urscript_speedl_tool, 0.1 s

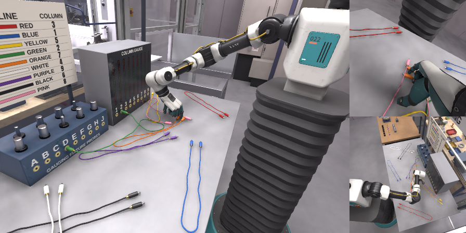R 28 493 914, -3 96 28, 92 13 -36, 51, tips 15 1 125, 15 92 126, 7 43 74, -10 40 66, -21 39 59. Base. Camera 515, 4 48 87, 100 -8 0

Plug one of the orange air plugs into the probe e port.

speedl(in_tool([-0.001, 0.051, -0.008, 0.00, 0.00, 0.00]), a=5)
rq_move(119)
set_thumb([0.000, 0.000, 0.000])
set_index([0.000, 0.000, 0.000])
set_middle([0.000, 0.000, 0.000])
set_ring([0.000, 0.000, 0.000])
set_little([0.000, 0.000, 0.000])
set_base([0.000, 0.000, 0.00])
